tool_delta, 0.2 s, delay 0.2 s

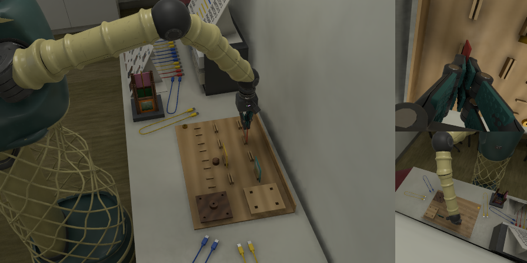R 150 1130 1208, 0 100 0, -99 0 -16, 2. Base. Camera 2068, -3 70 72, 100 5 0

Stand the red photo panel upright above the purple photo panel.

R491509462500500490498 B500500500
